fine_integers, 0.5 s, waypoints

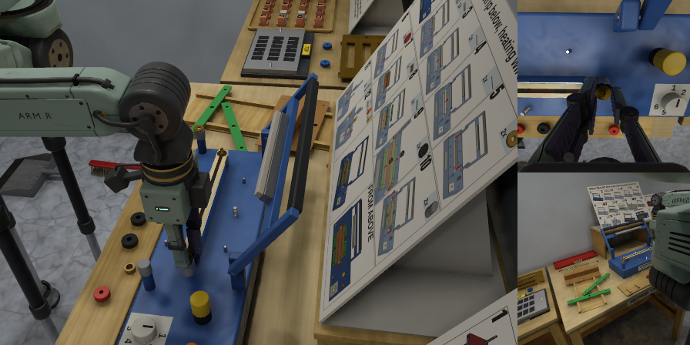R 598 -353 109, 0 0 -100, 0 -100 0, 18. Base. Camera 793 -822 660, -13 76 -64, 99 14 -4
59783,-35251,10947,31414,-75,-49,1757,0,0,0

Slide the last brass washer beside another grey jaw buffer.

59748,-35128,11383,31391,-79,-51,1389,37,55,1
